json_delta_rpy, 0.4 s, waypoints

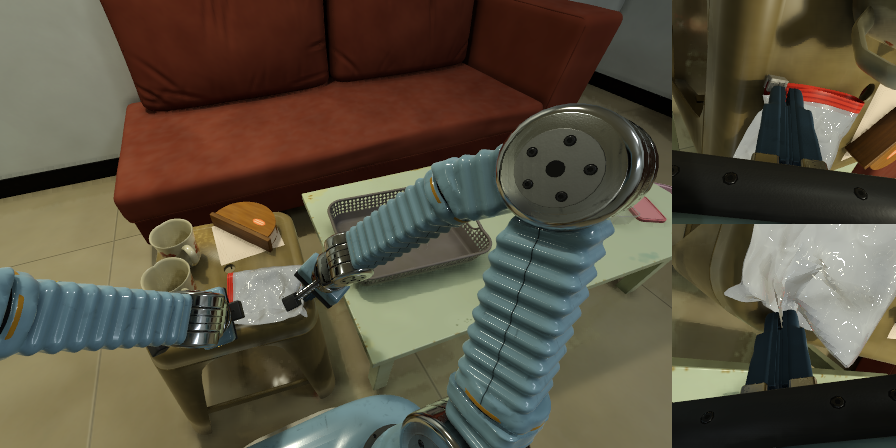R 426 -116 462, 39 24 -89, 75 47 46, 2. L 432 56 467, 50 -5 -86, 87 -1 50, 1. Camera 47 -31 1061, 65 -26 -71, -37 -93 0

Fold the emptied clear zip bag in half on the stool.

{"right": {"position": {"x": 25.1, "y": -4.7, "z": 5.0}, "rotation": {"roll": 4.8, "pitch": -1.4, "yaw": 3.1}, "grip": 0.01}, "left": {"rotation": {"roll": 0.0, "pitch": -0.1, "yaw": 0.0}, "grip": 0.00}}
